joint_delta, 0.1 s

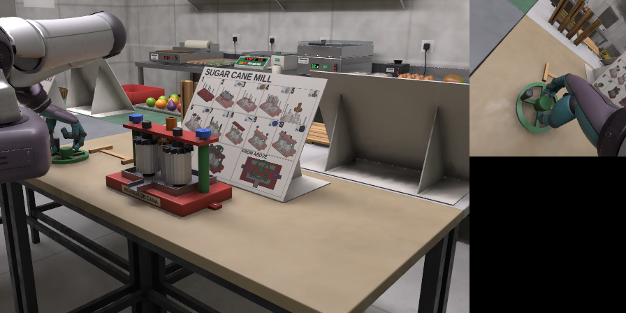R joints -38 86 70 81 -117 88 120, 301 535 38, 0 0 -100, 100 6 0, 45, tips 15 17 125, 24 77 126, 6 77 126, -10 40 66, -21 39 60. Torso joints 784. Base. Camera 3 -839 391, 52 81 -28, 84 -54 1

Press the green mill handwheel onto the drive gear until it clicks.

R499503496498498496503470t500513500i500487500m500487500r500500500l500500500 B500500500
